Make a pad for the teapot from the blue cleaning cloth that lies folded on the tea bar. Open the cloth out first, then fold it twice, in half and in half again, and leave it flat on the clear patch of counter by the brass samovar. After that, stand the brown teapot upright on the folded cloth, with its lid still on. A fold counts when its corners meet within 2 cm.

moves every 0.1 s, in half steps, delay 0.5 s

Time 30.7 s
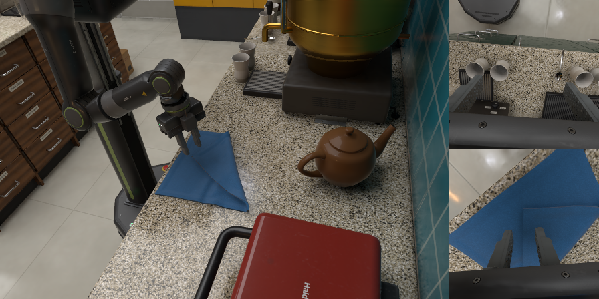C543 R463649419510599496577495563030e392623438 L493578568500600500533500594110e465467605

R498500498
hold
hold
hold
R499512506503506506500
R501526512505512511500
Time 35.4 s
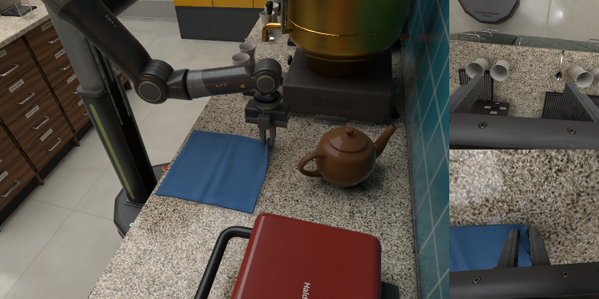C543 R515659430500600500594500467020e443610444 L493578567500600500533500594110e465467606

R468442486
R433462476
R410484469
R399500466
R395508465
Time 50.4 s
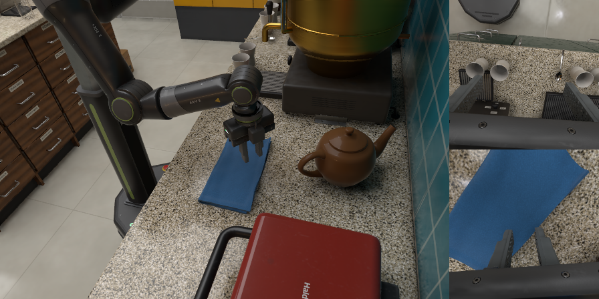C543 R502648405503600504588495546029e432610423 L493578567500600500533500594110e465467606

R472502455502464498500
R472502455502464498500
R475502457500464498500
R475500459500466498500
R477500464502472498500
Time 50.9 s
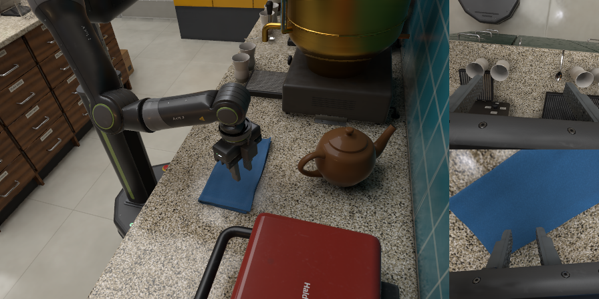C543 R495649393504600507567492574032e425608412 L493578567500600500533500594110e465467606

R483500474502480498500
R490500487500490498500
hold
hold
R498498502500500500500
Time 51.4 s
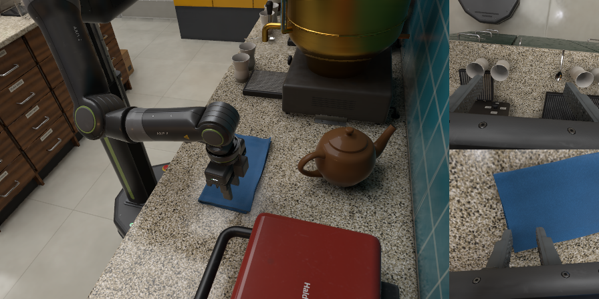C543 R488650381503600509539490592032e419604404 L493578567500600500533500594110e465467606

hold
R498510502502500500500
R499532504504504500500
R500542504506504497500
R498540502
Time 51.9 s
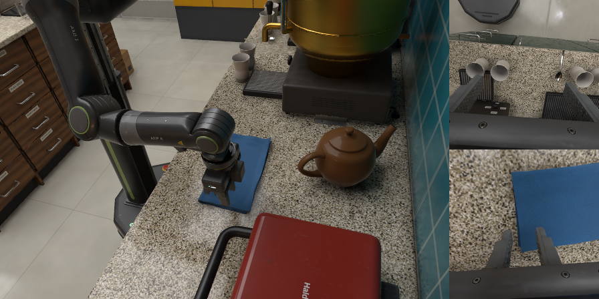C543 R487650378503599510532489594032e418603401 L493578567500600500533500594110e465467606

R498528502500500500491
R498514502
R500504504500500500481
R501500506
R501498510500502500473
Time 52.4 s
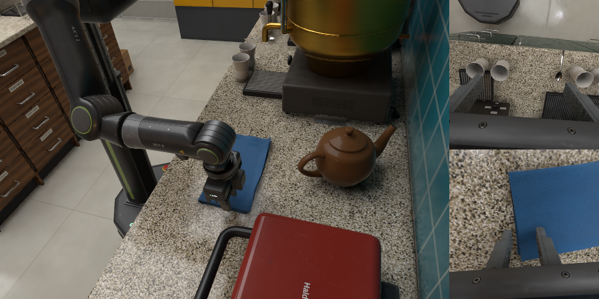C543 R487657378505599513534486593032e418604402 L493578567500600500533500594110e465467605

R501500510
R501500510
R499500508
R499500506
hold
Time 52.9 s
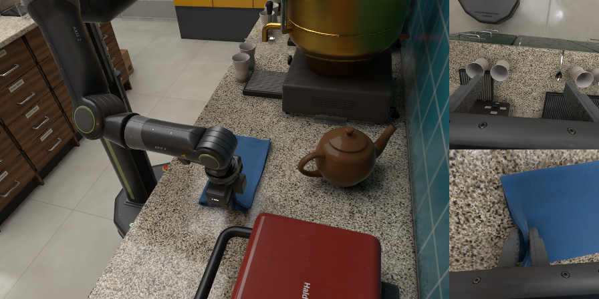C543 R488660379504599513534486593008e419604404 L493578567500600500533500594110e465467605

hold
hold
R499480506491500493500
R502456514482502488500
R505438524476504487500
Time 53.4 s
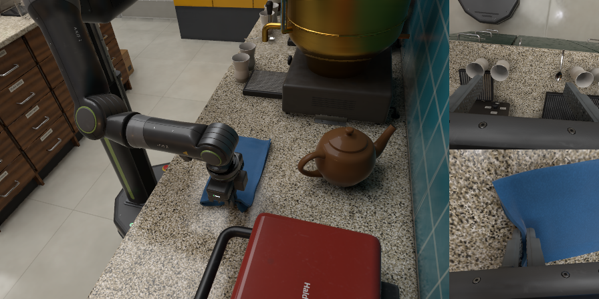C543 R488660381504599513535486593006e419605405 L493578567500600500533500594110e465467605

R508432535476504489500
R514436549477504495500
R519444558478506499500
R524456566478506501500
R525468570480506504500
R523482574481506506500
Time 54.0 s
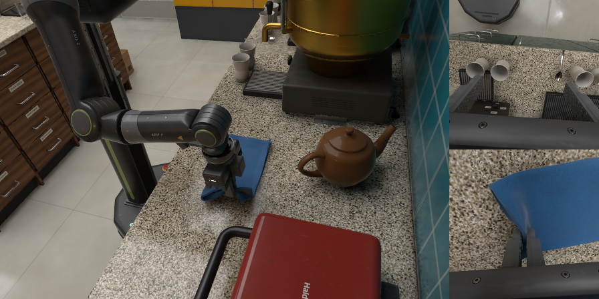C543 R489652384511599502535494593006e414608407 L493578567500600500533500594110e465467606

R523494576481506508500
R523506576481508510500
R523518572481506512500
R522534566482506514500
R519546556482506516500
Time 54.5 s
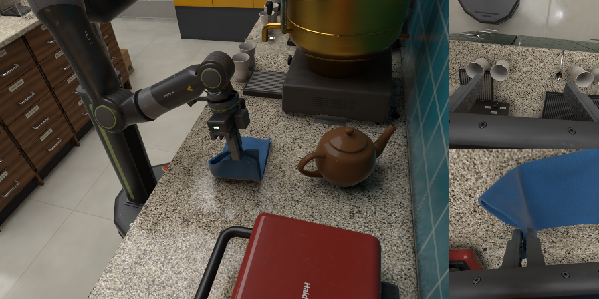C543 R495638400513597481540512591006e422615425 L493578567500600500533500594110e465467605

R513556543485506522500
R508562531487504526500
R504554520491502523500
R501540510494502519500
R498522502497502510500
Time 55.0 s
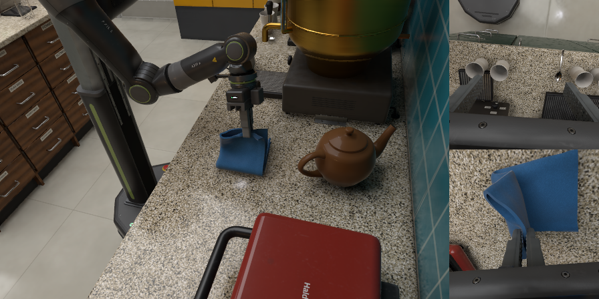C543 R502642420501593465543532585006e434615455 L493578568500600500533500594110e465467605

hold
hold
hold
hold
hold
